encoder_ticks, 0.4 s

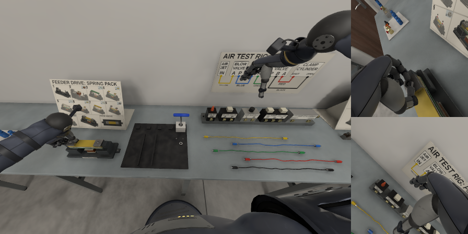R joints 3 111 11 117 95 -60 34, 468 -381 357, 0 0 -100, 100 0 0, 96, tips 15 -12 123, 21 106 124, 4 106 125, -13 107 122, -28 104 102. L joints 55 64 -68 100 39 -94 108, 518 454 90, 1 0 -100, -29 -96 0, 6, tips 18 -31 107, 18 -61 109, 6 -43 74, -10 -40 66, -22 -39 59. Torso joints 767. Base. Camera 128 -14 620, 65 -12 -75, -18 -98 0
2077,3314,2172,3383,3131,1367,2439,96,15,-12,123,21,106,124,4,106,125,-13,107,122,-28,104,102,2675,2781,1279,3190,2487,975,3276,6,18,-31,107,18,-61,109,6,-43,74,-10,-40,66,-22,-39,59,767,0,0,2048

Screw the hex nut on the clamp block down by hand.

2080,3313,2170,3384,3130,1365,2439,96,15,-12,123,21,106,124,4,106,125,-13,107,122,-28,104,102,2671,2798,1277,3204,2483,1010,3237,0,18,-34,105,19,-56,106,6,-43,71,-10,-40,63,-21,-39,56,767,0,0,2048
